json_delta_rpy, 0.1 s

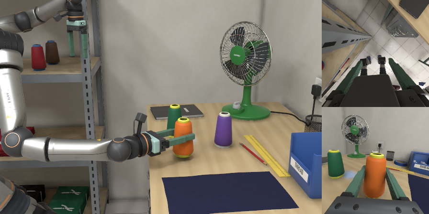R 389 -664 85, 96 -27 0, -27 -96 0, 53. L 431 -64 268, 0 0 -100, 0 -100 0, 80. Camera -412 -1284 495, 71 64 -30, 67 -74 0

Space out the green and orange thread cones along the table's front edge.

{"right": {"position": {"x": -2.2, "y": 0.4, "z": -3.3}, "grip": 0.63}}
